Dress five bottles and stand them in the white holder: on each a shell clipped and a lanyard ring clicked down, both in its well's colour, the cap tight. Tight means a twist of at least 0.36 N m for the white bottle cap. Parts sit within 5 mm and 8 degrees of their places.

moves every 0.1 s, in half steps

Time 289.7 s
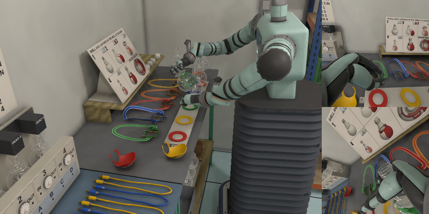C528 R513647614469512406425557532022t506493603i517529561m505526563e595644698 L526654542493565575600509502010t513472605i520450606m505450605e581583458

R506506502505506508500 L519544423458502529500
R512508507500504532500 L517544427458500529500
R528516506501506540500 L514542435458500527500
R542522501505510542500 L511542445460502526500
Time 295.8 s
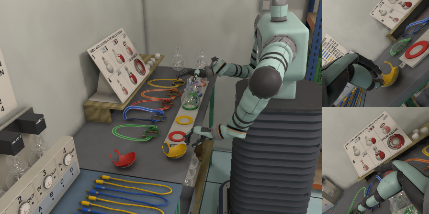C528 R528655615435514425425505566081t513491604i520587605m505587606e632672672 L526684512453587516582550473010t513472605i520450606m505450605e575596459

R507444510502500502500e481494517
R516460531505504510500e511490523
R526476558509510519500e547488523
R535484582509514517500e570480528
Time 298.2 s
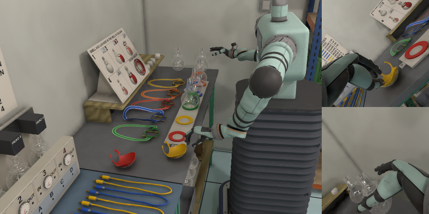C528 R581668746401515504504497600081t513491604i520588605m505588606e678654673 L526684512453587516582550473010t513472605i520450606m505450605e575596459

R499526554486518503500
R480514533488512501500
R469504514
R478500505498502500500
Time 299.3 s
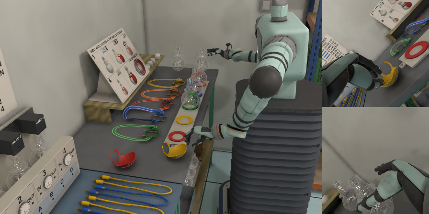C528 R576671752402515510510504599081t513491604i520588605m505588606e671657677 L526684512453587516582550473010t513472605i520450606m505450605e575596459

R484500501 L492510501500504500500t500505500i500495500m500494500
R464500504 L484524503500506500500t500509500i500491500m500491500
R450500505 L482526503500504500500t500508500e475520512
R446498505e461508522 L482524501498504500500e477516513
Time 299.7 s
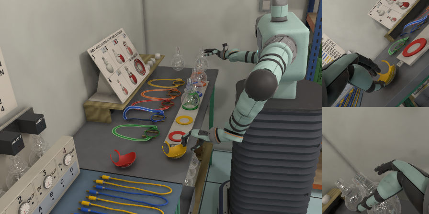C528 R569672753402514510510504599081t513491604i520588605m505588606e666659680 L524688513453587518581550471024t512479605i520443606m505442605e571600461

R448498505e463506522 L484522501498504500500
R454498505 L488518499500504500500
R460496503 L490516499500504500500
R468496504 L490512501500504500500
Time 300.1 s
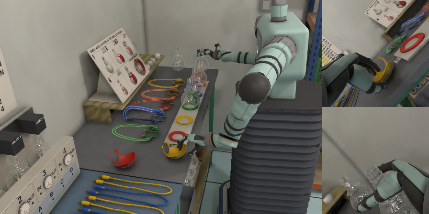C528 R558672754402514510510504599081t513491604i520588605m505588606e657661683 L520693513454587519580550468028t512481605i520441606m505441605e568603462

R476496502 L494508502
R482496501 L498506500
R490498501 L500502500
R494496500
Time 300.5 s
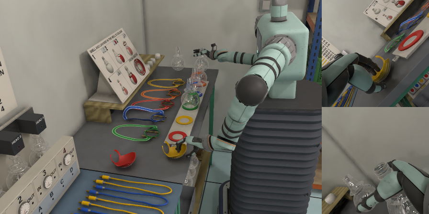C528 R553672755402514510510504599081t513491604i520588605m505588606e653662685 L519695513454587519580550467028t512481605i520441606m505441605e567605463

R498496500 L502496500
hold
hold
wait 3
R504496498
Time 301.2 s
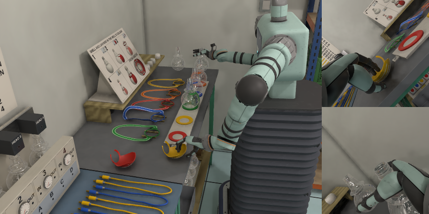C528 R553672755402515510510504599081t513491604i520588605m505588606e653662685 L519695513454587519580550467028t512481605i520441606m505441605e567605463

hold
R502496500
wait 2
Ri498498500m498487500
Ri498487503m498481500
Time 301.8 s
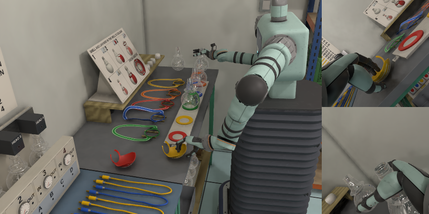C528 R553672755402515510510504599081t513491604i520587605m505588606e653662685 L519695513454587519580550467028t512481605i520441606m505441605e567605463

Ri499480503m498485502
Ri501480502m499481497
Ri501480500m500482496
Ri500480498m501482495
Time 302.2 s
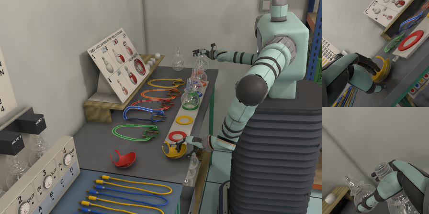C528 R553672755402515510510504599060t513491604i519565608m503561604e653662685 L519695513454587519580550467028t512481605i520441606m505441605e567605463

Ri499481496m501483493
Ri498482494m501484491
Ri498482493m501485490
Ri498486492m500487489
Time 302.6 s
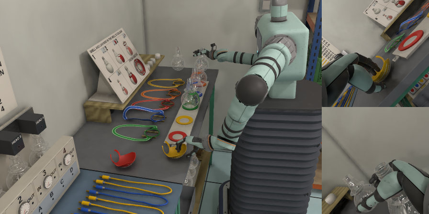C528 R553672755402515510510504599038t513491604i518541602m504541595e653662685 L519695513454587519580550467028t512481605i520441606m505441605e567605463

Ri499490493m501488488
Ri500494495m501489488
Ri500495495m500491487 Lt500496500i500504500m500502500
Ri499496495m500492486 Lt500494500i500506500m500505500
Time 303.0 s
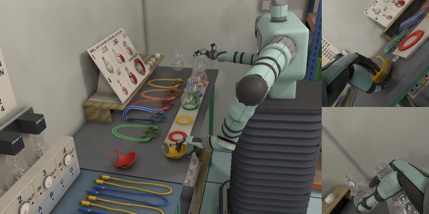C528 R553672755402515510510504599027t513491604i517531595m505529582e653662685 L519695513454587519580550467028t512481605i520441606m505441605e567605463

Ri499497495m500496489 Lt500494500i500506500
Ri499498495m500499491 Lt500495500i500507500m500505500
Ri500498495m500501493 Lt500495500i500507500m500505500
Ri500498495m500501493 Lt500495500i500507500m500505500
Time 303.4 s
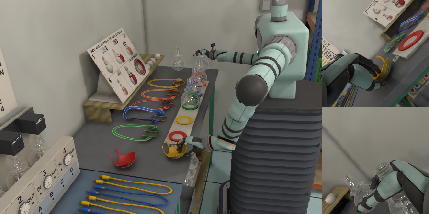C528 R553672755402515510510504599022t513491604i516527588m505524568e653662685 L519695513454587519580550467013t513474605i520449606m505447605e567605463

Ri500499495m499501493 Lt500495500i500507499m500505500
Ri500499495m499501493 Lt500495500i500507499m500505500
Ri500499495 Lt500495500m500505500
Ri500499495m500502494 Lt500495500m500505500
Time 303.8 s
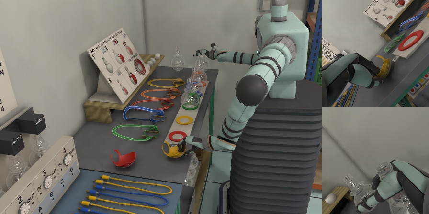C528 R553671755402514510510504599022t513491604i516525582m504524565e653662685 L519695513454587519580550467002t513469605i520456605m505452605e567605463

Ri500500495 Lm500505500
Ri500500495 Lt501494498i499502499m500502499
Ri500500495 Lt502484493i498507497m500505496
Ri500500494 Lt503476488i497512495m499509494
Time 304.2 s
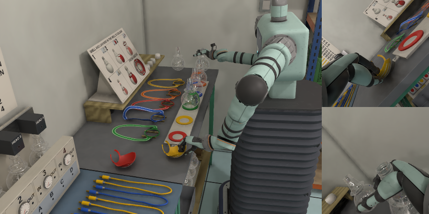C528 R553671755402515510510504599021t513491604i516525575m504524565e653662685 L519695513454587519580550467000t513466605i520457605m505455605e567605463

Lt503475487i497513494m499510493
Ri500501495 Lt503476488m499511494
R502496500i500501495 L502496500
R502494500i500502495 L502494500i496513494
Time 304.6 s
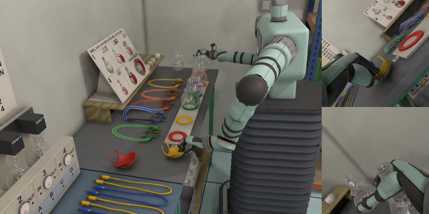C528 R553671755402515510511504599022t513491604i516525569m504524565e653662685 L519695513454587519580550467000t512466604i519457605m503456604e567604463

R502492498i500502495 L502492498m501510495
R502490498i500502495 L502492498
R502488500i501502495 L502490500
R502486500 L500486500
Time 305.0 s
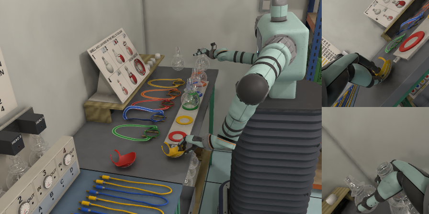C528 R553670755402515510510504599023t513491604i516528563m504525565e654661686 L519694513454587519580550467000t512466604i522459605m502456605e567603463

R502482500i501502495 L500482500
R502474500 L502474500
R502450500i500502496 L502458500
R502426498500498502500 L504442500504500500500
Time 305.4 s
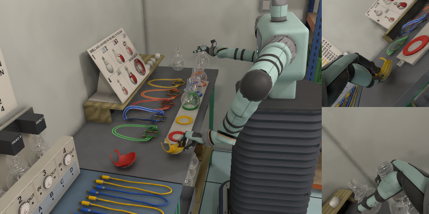C528 R553664755402515510511504599023t513491604i517528562m504525565e656658689 L519688513454587519580550467000t511466604i522459605m502455605e570599461

R499418490498488502500 L508440502522498497500t505475488i493513494m502511494
R491418477496478502500 L513448509540496495500
R479428453496466508500 L521450521547498491500
R468442430493458516500 L526450534549504487500i494514493
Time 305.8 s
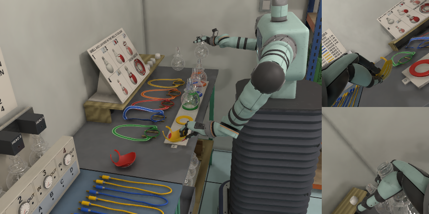C528 R551648750401513498498506600023t513491604i517528563m504525565e662644699 L521677516457583536583552479000t512466604i522459605m503455605e577592458

R465452422493456520500 L527448544549508483500
R463456418493456522500 L529446550547510479500
R463458416493458522500 L529444554546512477500
R463460414493462522500 L524444558542514477500
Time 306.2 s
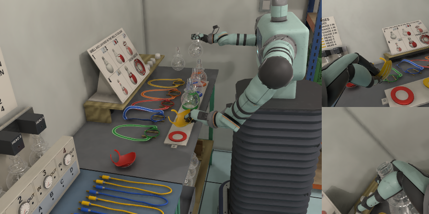C528 R543638732406497466466509593023t513491604i517528562m504525565e661639703 L528665527471569566589545492000t510466604i518458605m503456605e581588457

R463460414493462522500 L520444557540516476500
R463460412493464522500 L518442557538516476500
R465460412493466522500 L514440559536516476500
R467460412493466522500 L512440559534516474500
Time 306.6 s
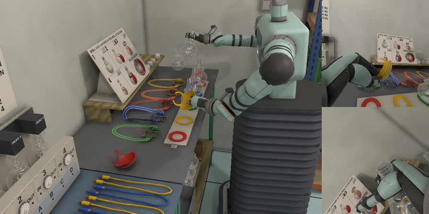C528 R535629711420481443441507580023t513491604i517528562m504525565e654640705 L532653541491551586595530493000t510466604i518458605m503456605e581586458

R468460410495466522500 L510440557532516474500e481490509
R468460408495468520500 L508438559532516474500
R468462408493468520500e442522498 L506436559532516472500
R468460408493470520500e436524496 L506436557532516472500
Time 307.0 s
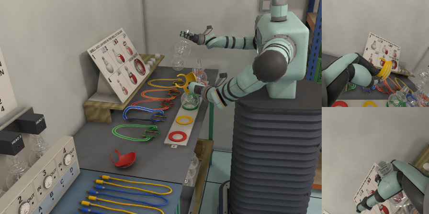C528 R527620688444464425420499561023t513491604i517528562m504525565e643644706 L535637556512525596598510485000t510466604i518458605m503456605e576584460

R470460406495470518500e432522494 L504438558532516472500
R472462404495472518500e428520492 L502436558530514472500
R472462404493472518500e425518487 L500436558530514472500
R472462404493472518500 L500438558532516470500
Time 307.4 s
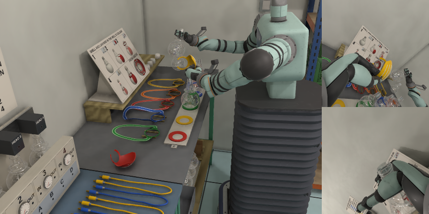C528 R521611667466454418410490542023t513491604i517529562m504525565e627649704 L536622570527498596596493473000t510466604i518458605m503456605e568585464

R472462404493474518500 L498438558532518468500
R474462402493474516500 L496440558532518466500
R474462400493474516500 L492446558530516466500t507476488m501509494
R476466402493476516500 L491454554530516468500
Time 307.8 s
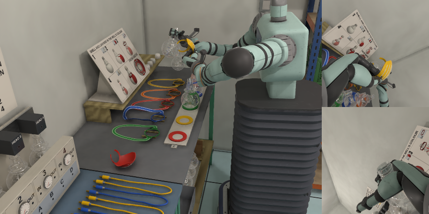C528 R516604648486447417405482527023t513491604i517529562m504525565e609652697 L535610581535471589589479459000t510466604i518458605m503456605e556586472

R478468408493478516500 L489468545528514472500
R481470415493480514500 L486480539526512474500
R485474423491482513500e435506446 L482492533521510477500
R488478435489482511500e445506444 L478502527515508485500
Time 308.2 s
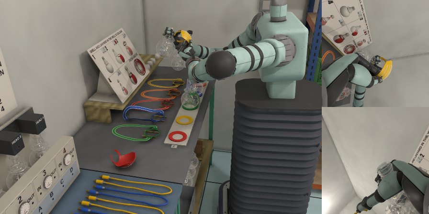C528 R512598629506441420405472513023t513491604i517529562m504525565e593654686 L531604591535446576577471444000t511465604i518458605m504456604e546591482

R493484451489484509500 L477506521508504493500
R496490468492488507500 L479508517
R499492486496494506500 L489504509t507477489i497515492m500509496
R502494496498500502500
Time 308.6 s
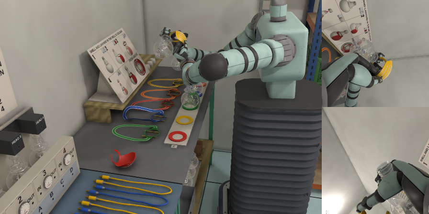C528 R510595620520436426406466505023t513491604i517529562m504525565e586654679 L525605595534440572574470440000t511465604i519458605m505456604e543594487

hold
hold
L500498506497504490500e496488508
R502498500 L497500512497508480500
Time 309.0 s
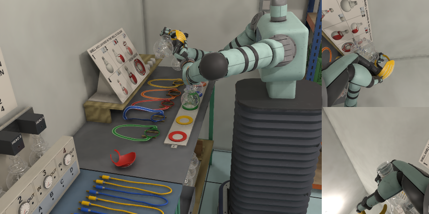C528 R510595620519435426406466505023t513491604i517529562m504525565e586654679 L525605595533439572572467439000t512465604i520459605m506455605e542593487

L497498516498510476500
L499498516497510478500
L501498510497506488500
L502496502
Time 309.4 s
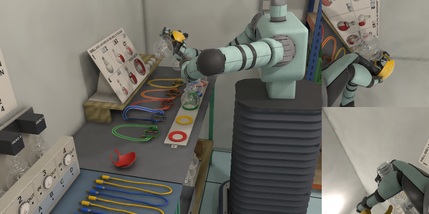C528 R510595620519435426406466506023t513491604i517529562m504525565e587654679 L524606598528436572562456436000t512465604i520459605m506455605e541591490

L502496498500500500500
hold
Lt508477489m498510494
L500498504496506500500
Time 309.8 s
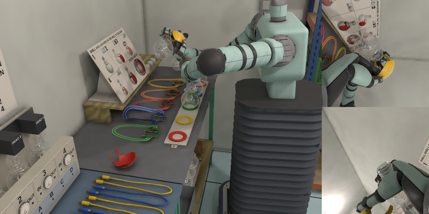C528 R510595620519435426406466506023t513491604i517529562m504525565e587654679 L524606598528436572562455436000t512465604i520459605m505455605e541591489

L498498506494510498500
L498498506492510498500
L498500506492510499500
L496500508494506500500
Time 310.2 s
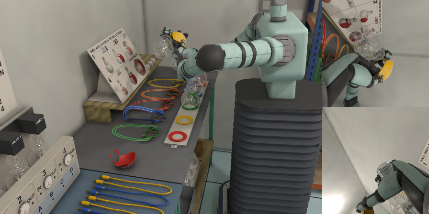C528 R510595620519435426406466506023t513491604i517529562m504525564e587654679 L523606599533439572556451433000t512466604i520459605m503456605e541588491

L494502508
L492502507i495516491
L491502509498498500500
L490502507496494498500
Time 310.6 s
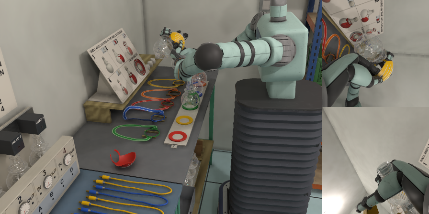C528 R510595620519435426406466506023t513491604i517529562m504525564e587654679 L521607601533441573556450434000t512466604i519458605m503456605e539588493

L492504505492488496500
L492504505486484493500
L490502505485480491500i496516492
L492502507485478489500e499478508
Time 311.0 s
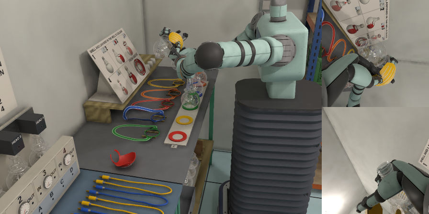C528 R510596621519436426406466505023t513491604i517529562m505525564e586654679 L518609602522446581560442445000t511467604i519458605m503456604e540586492

Re498502496 L491502511483480489500
Rm500501497 L489502511483480491500
L491498511484482493500t506473487i496512494
L495500512490488495500
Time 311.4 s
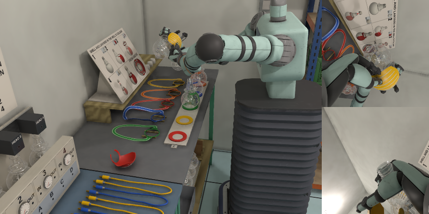C528 R510596622519437425406466505023t513491604i517529562m505525563e586653680 L516611603508454589562433460000t508469604i521457605m503456605e540579494

Rm499501497 L495494510
L496494508498496498500
hold
L499492508500498500500
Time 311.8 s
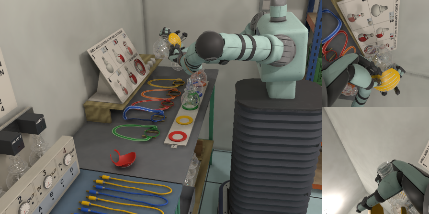C528 R510596621519437425406465505023t513491604i517529562m506525563e586653680 L515611603506455589562432461000t506469604i522458605m503456605e540579495

L506488506508506504500
L510486503515516509500
L510486501517520509500
L510488497515518509500t508473489i495509496
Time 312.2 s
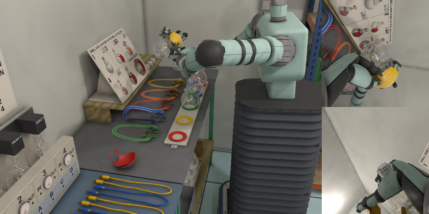C528 R510595621519437425406466505023t513491604i517529562m505525563e586653680 L517610603516449584561438451000t507467604i521460604m503456604e540586492

L512488497515518509500
L516488497515518509500
L520488493512514507500t508477489i497512494m502511494
L523488487508510504500
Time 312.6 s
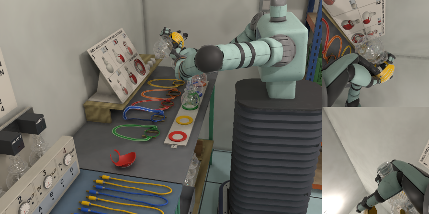C528 R510595620519436426406466505023t513491604i517529562m505525564e586654679 L521607601532441574556449435000t507465604i519459605m504455605e540589492

L525486484
Rm500501497 L525486484t505477489i496508496m497512493
L521488487i496505498m496513492
L515490491
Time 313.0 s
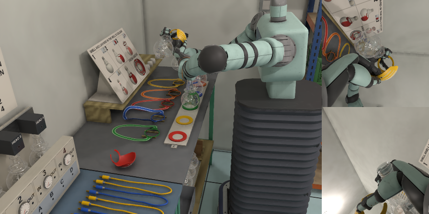C528 R510595620519436426406466505023t513491604i517529562m505525564e586654679 L526605598534440573556450433000t507464603i520461604m505454605e542588488

L508494497
Li498508496
hold
hold
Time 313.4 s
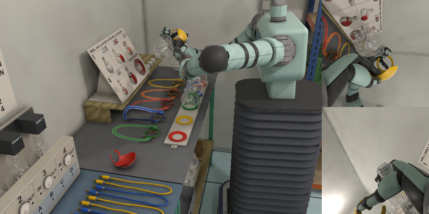C528 R510595620519435426406466506023t513491604i517529562m505525564e586654679 L526605597534440573556450433000t507464603i520461604m507455605e543588487

L504496500501500490500i498505498m497514492
L504496498501502482500
L504498498501502480500
L504498500501500478500
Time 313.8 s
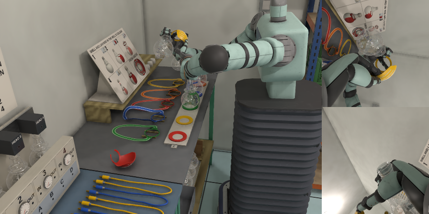C528 R510595620519435426406466506023t513491604i517529562m505525564e586654679 L526604597527436572549445432000t507464603i520460605m506455605e543587487

L504496500501500478500
L504496498501502480500
L504498498501502480500
L502498500501500480500
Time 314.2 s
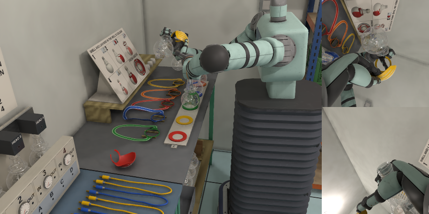C528 R510595620519435426406466506023t513491604i517529562m505525564e586654679 L526604597517432571539438431000t507464603i520460605m506455605e543587487

L496500502501500486500
L492504505
L496502504500500498500
hold
